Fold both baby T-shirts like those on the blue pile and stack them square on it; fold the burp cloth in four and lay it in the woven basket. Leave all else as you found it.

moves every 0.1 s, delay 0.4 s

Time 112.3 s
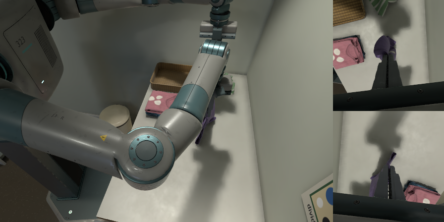C548 R534638370508600505400507506003e485584295 L546619422506600494596492473002e478567483

R483461484498505501500e497463487 L481457486502497500500e500470488
R485466486498505501500e496463490 L482461487e498466490
R487471488498504501500e496471492 L484466488501498500500e497469491
R490477490e496478494 L488473490e498477491
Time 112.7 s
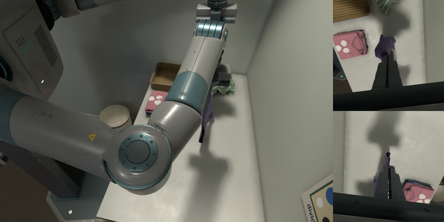C548 R528624364508600502401508514003e484576290 L540602418507600497597492477002e479557481

R492483492e497484496 L491481492e498483493
R495490495499501501500e499491499 L494490496500499500500
Re500495501
hold
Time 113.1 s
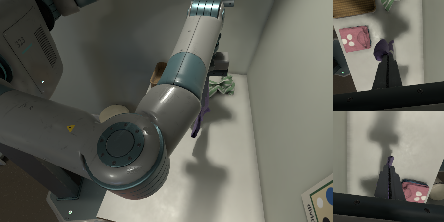C548 R523612359508600499402508519003e482563284 L534589413507600499598493479002e478546478

L499499501
hold
hold
hold
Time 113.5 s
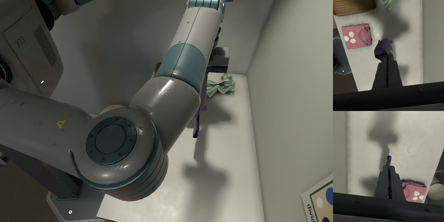C548 R522609357507600498402507520003e481558283 L533585411507600499598493480002e477541477

hold
hold
R498500501
L498499501
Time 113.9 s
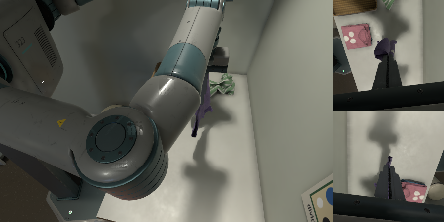C548 R522609357507600498402507520003e481558283 L533585411507600499598493480002e477541477

hold
R499499500
hold
hold
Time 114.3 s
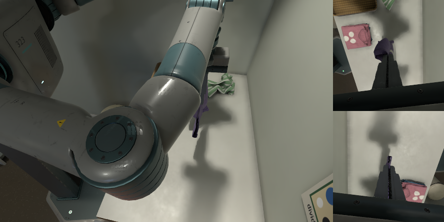C548 R522609357507600498402507520003e481558283 L533585411507600499598493480002e477541477

hold
hold
hold
hold
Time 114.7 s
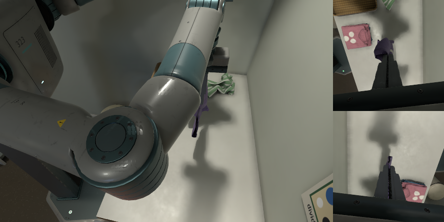C548 R522609357507600498402507520003e481558283 L533585411507600499598493480002e477541477

hold
hold
hold
hold
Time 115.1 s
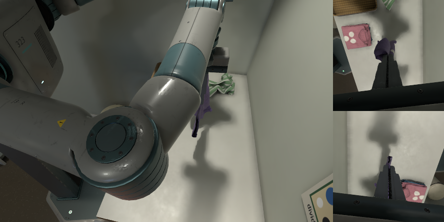C548 R522609357507600498402507520003e481558283 L533585411507600499598493480002e477541477

hold
hold
hold
hold
